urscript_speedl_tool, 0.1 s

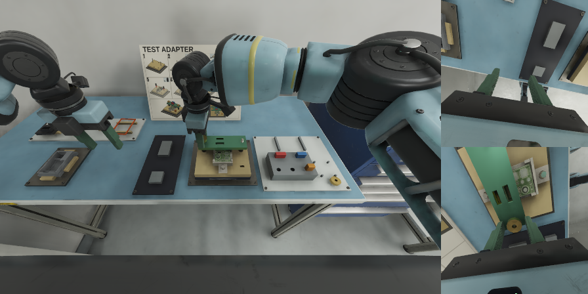R -59 350 331, 0 100 0, -8 0 -100, 44. L -314 301 263, 0 100 0, 100 0 1, 62. Base. Head 0 50. Camera 1303, 0 77 64, 100 0 0

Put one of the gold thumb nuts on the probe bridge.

speedl(in_tool([0.000, 0.000, 0.000, 0.00, 0.00, 0.00]), a=5) # right
rq_move(153) # right
speedl(in_tool([0.000, 0.000, 0.000, 0.00, 0.00, 0.00]), a=5) # left
rq_move(112) # left
set_base([0.000, 0.000, 0.00])
set_head([0.00, 0.00])
